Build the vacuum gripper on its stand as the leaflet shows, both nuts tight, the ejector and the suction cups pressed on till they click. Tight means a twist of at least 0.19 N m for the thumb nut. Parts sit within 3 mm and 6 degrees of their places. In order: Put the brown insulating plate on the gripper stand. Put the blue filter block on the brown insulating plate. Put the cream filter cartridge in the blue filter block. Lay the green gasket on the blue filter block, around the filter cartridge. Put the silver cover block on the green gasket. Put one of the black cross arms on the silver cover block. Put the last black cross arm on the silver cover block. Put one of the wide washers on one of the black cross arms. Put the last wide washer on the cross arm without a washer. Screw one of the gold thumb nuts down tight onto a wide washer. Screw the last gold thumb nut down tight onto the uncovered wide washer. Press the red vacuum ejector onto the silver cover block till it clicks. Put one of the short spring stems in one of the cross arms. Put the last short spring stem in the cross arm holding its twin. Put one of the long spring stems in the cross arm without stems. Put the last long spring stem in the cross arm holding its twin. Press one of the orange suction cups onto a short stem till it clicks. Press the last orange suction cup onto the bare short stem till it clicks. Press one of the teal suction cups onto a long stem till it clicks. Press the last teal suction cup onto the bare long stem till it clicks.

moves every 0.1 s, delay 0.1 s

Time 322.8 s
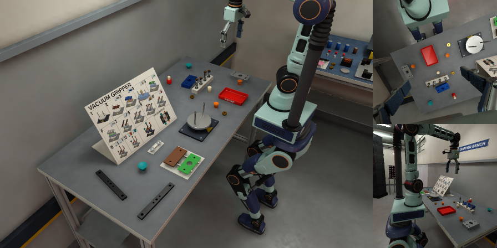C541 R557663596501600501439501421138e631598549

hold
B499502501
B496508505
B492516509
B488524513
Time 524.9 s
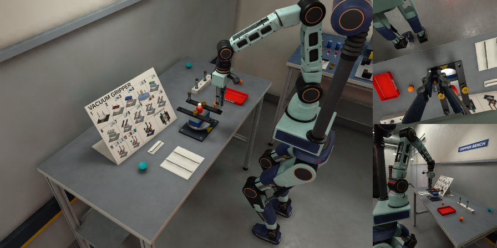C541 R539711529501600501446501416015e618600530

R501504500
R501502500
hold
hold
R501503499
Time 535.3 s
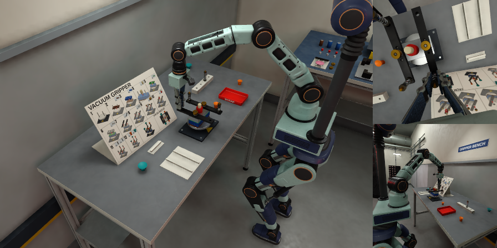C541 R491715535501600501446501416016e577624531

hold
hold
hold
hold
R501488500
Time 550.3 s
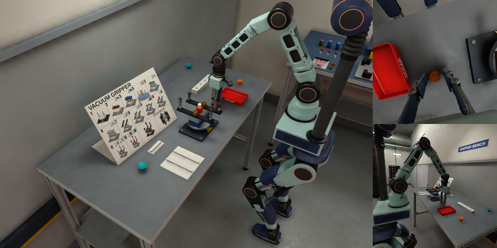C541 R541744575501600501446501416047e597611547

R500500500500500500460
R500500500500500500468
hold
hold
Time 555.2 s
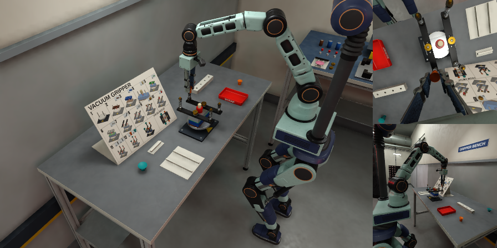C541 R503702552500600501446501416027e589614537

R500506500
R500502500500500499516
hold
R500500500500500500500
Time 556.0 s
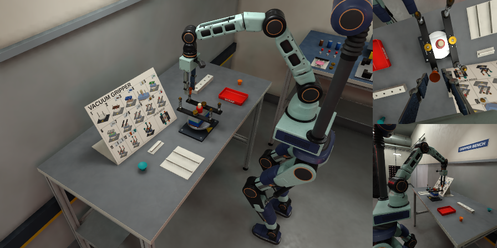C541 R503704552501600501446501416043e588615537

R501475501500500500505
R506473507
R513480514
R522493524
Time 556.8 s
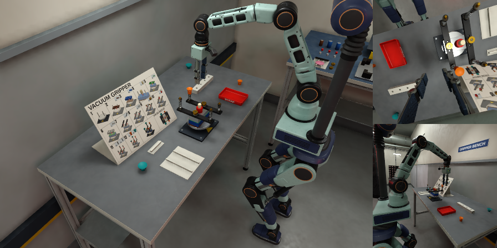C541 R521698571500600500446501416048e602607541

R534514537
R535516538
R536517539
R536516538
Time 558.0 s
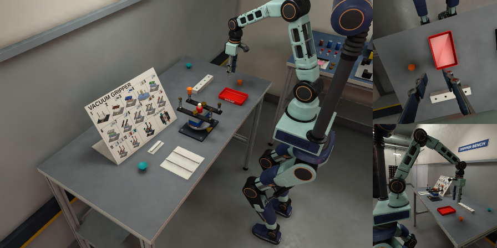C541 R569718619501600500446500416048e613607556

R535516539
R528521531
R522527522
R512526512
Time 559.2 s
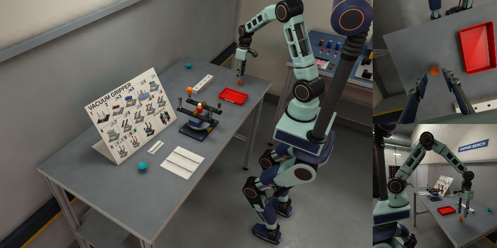C541 R583735634501600501446501416048e611613569

R501524499
R500520498
R500511499
hold
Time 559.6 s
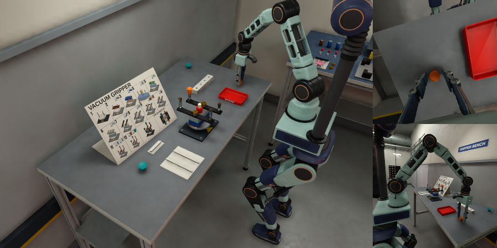C541 R583744633501600501446501416048e609616573

hold
R500500500500500500460
R500500500500500500460
R500499500500500500460
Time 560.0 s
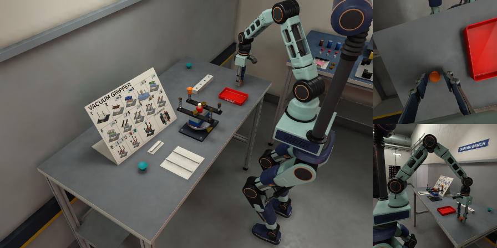C541 R583744634501600501446501416038e609616573

R500499500500500500462
hold
hold
hold
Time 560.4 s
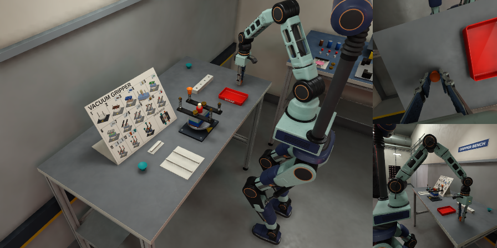C541 R583743633501600501446501416027e609616573

hold
R499488498
R498476493
R493472480
R487474467
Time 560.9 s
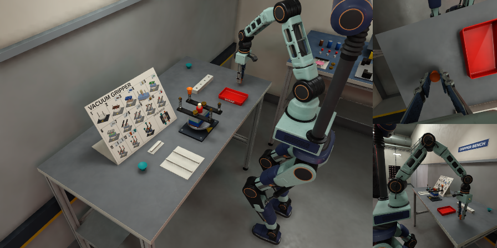C541 R582737631501600501446501416027e612612567

R483476457
R482478454
R481480455
R481481455
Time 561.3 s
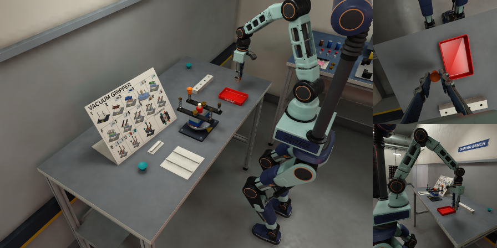C541 R575726613501600502446502416027e616604552

R481482454
R480482454
R480481454
R481480455
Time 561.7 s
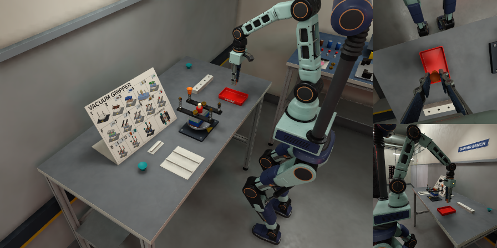C541 R566718593501600501446502416027e621601541

R482479456
R482479455
R481480455
R482481456
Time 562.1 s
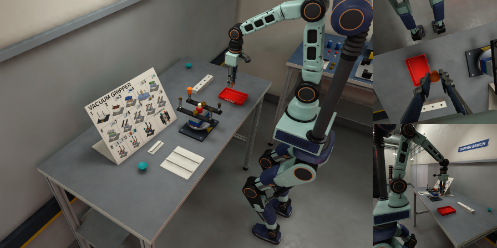C541 R558709573501600501446502416027e627599535

R480481455
R480481455
R479481455
R480480453
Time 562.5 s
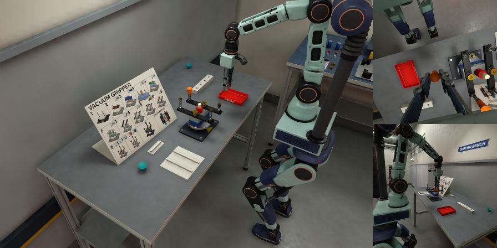C541 R549700553501600501446502416027e628598531

R482481455
R483484458
R487495465
R491507475
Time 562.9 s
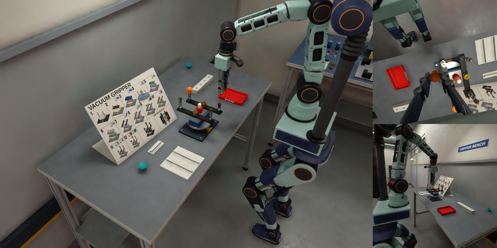C541 R541693534501600501446502416027e625599530

R495514487
R498516495
R500511499
hold
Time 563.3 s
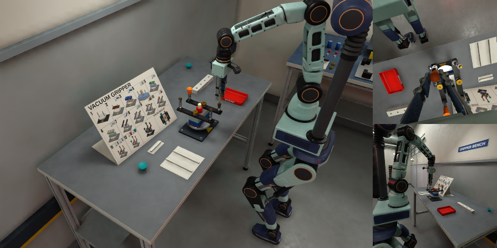C541 R539699529501600501446501416027e622599530

hold
hold
R500502501
R500504501
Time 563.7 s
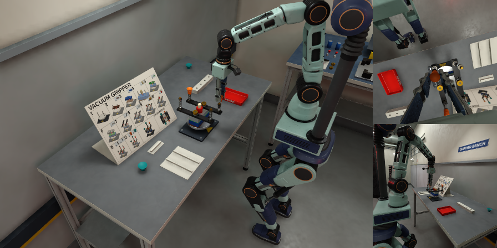C541 R539699529501600501446501416027e622599530

R500505501
R500505500
R500505500
R500505500
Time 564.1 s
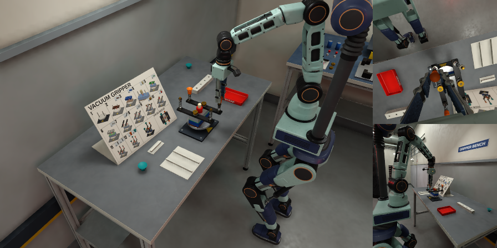C541 R539701529501600501446501416027e621600530

hold
hold
hold
R500502500
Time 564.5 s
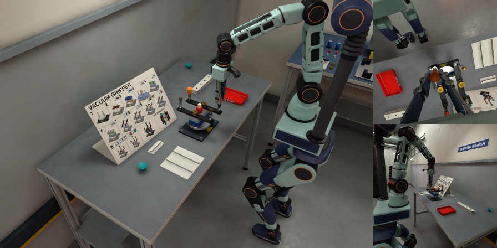C541 R539702530501600501446501416027e621600530

R500504500
R501505500
R501504501
R500504501
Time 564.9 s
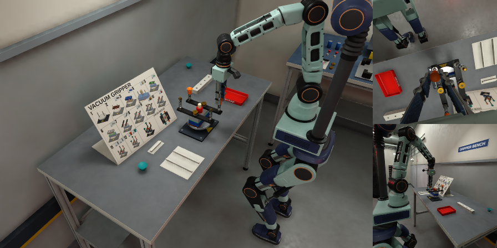C541 R539703529500600500446501416027e621600530

hold
hold
R500501501
R500498501
R500495501
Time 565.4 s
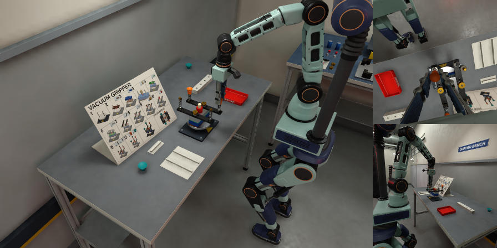C541 R539703530501600500446501416027e621600530

R500494501
R500496501
hold
hold
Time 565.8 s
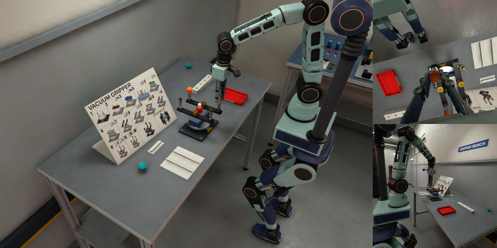C541 R539702530501600500446500416027e621600530

hold
R501504500
R500508500
R500506500
R500502500501500500516
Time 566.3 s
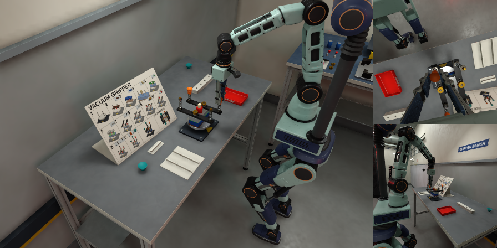C541 R539703530501600500446501416027e621600530

hold
hold
hold
hold
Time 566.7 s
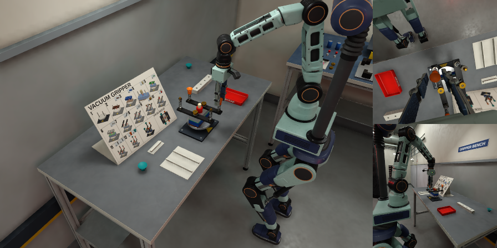C541 R539704530501600501446501416043e620600530

hold
R500491500
R500482500
R500476500
R500476500
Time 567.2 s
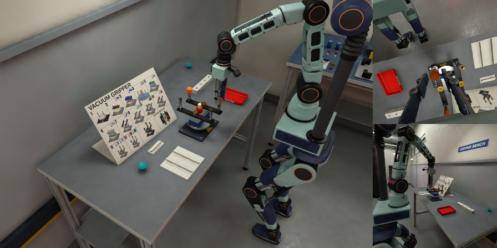C541 R539699530501600501446501416043e623599530

R500480500
R500487500
R500493500
hold
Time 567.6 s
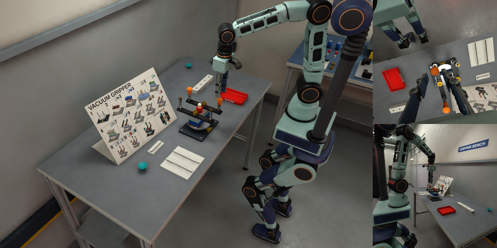C541 R539691530501600501446501416043e625599529

hold
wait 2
B501500500
B509502500
B522504500
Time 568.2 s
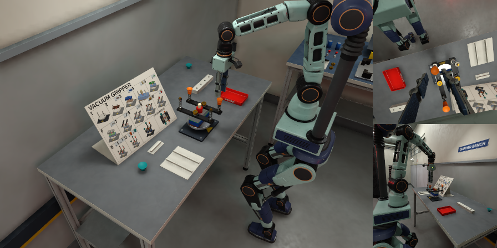C541 R539691530501600501446501416043e623599530

B536507500
B547509500
B555511500
R499501501 B557511500
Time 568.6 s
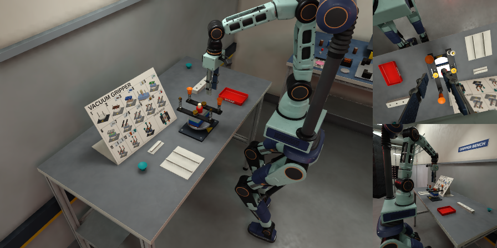C541 R523691536500600501446501416043e606599537

B554511500
B547509500
B535507500
B521504500
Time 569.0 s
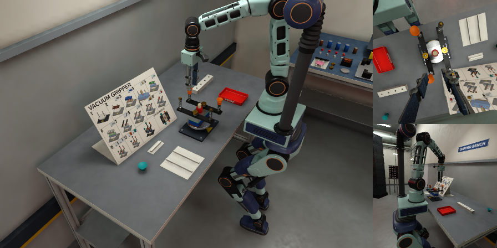C541 R501691545501600501446501416043e586599545

hold
hold
hold
hold
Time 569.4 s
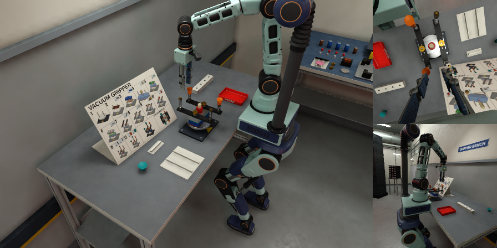C541 R499691546501600501446501416043e584599546

hold
hold
R500504514500500500517
R500508529
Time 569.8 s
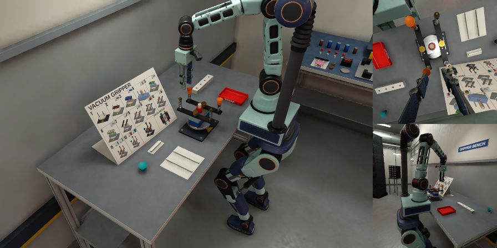C541 R499691547501600501446501416043e584599546

R501511542
R502513549
R503513552
R502513552
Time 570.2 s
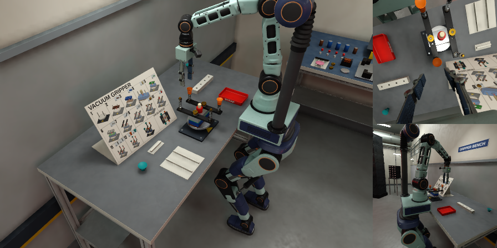C541 R500696566501600501446501416060e581600550

R501512551
R500512551
R500511552
R501512552
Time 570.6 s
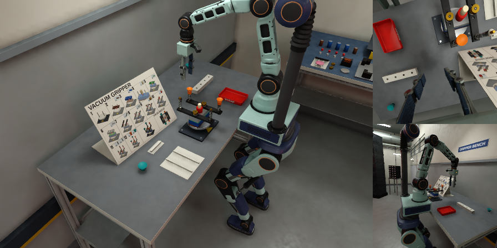C541 R500701588501600500446501416060e575602556

R501511552
R500511550
R501511551
R501512552
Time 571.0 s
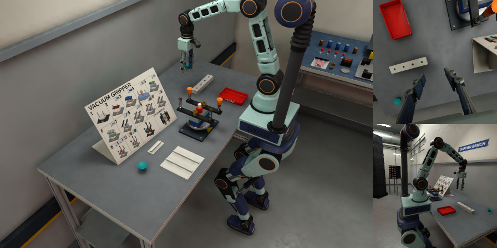C541 R501706611501600500446501416060e568606566

R502512552
R502512552
R502512552
R501512552
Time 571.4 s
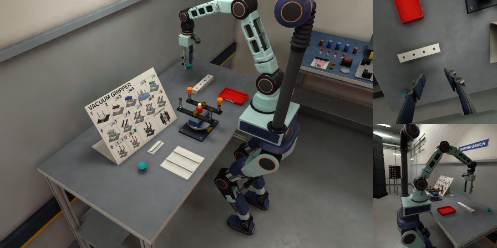C541 R502712634501600500446501416060e561614579

R501512551
R501512552
R500512552
R500512551
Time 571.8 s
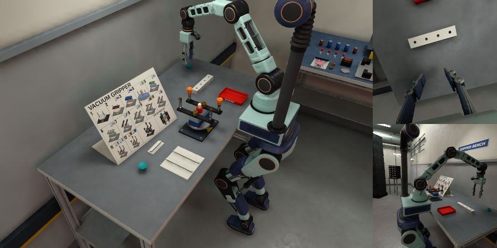C541 R503717657501600500446501416060e556627594

R500513550
R501515550
R501522541
R500528529
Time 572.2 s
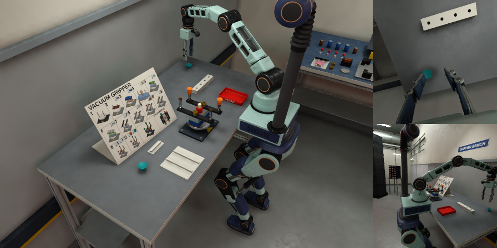C541 R503723679501600500446501416060e552646609

R499525515
R500519506
R500509501
hold
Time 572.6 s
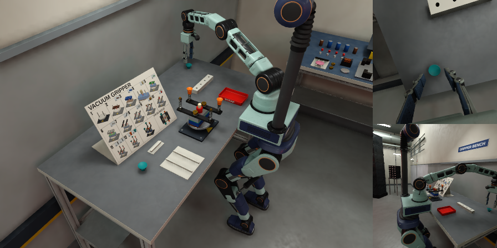C541 R504733685501600500446501416060e552653612

hold
R500500500
hold
hold
R501500500
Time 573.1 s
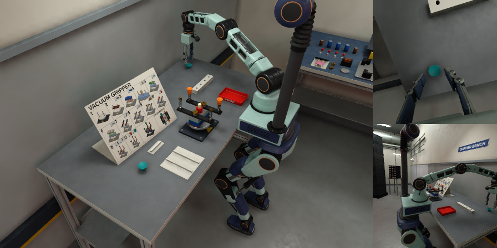C541 R503733685501600501446501416060e552652612

hold
R501500500
hold
hold
R501511498
